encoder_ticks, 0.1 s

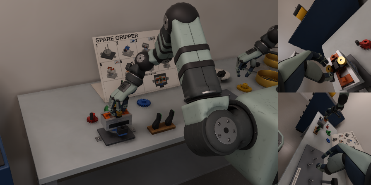R joints 160 64 28 111 45 -38 -100, 431 -282 1018, 0 -1 -100, 42 91 -1, 10, tips 12 23 104, 12 56 105, 5 37 62, -8 34 55. L joints 137 -5 15 100 56 -42 81, 472 263 949, 0 -1 -100, 22 -98 1, 28, tips 12 -19 104, 20 -59 105, 5 -60 105, -9 -33 55. Torso joints 693. Base. Camera -291 611 1520, 75 -42 -51, -46 -89 6
3867,2773,2362,3317,2560,1615,913,10,12,23,104,12,56,105,5,37,62,-8,34,55,3610,1988,2217,3181,2680,1572,2967,28,12,-19,104,20,-59,105,5,-60,105,-9,-33,55,693,0,0,2048

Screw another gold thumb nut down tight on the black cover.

3869,2774,2361,3317,2561,1614,912,10,12,23,104,12,55,105,5,37,62,-8,34,56,3533,1982,2190,3030,2764,1379,3065,28,13,-19,104,20,-59,105,5,-59,105,-9,-33,56,693,0,0,2048
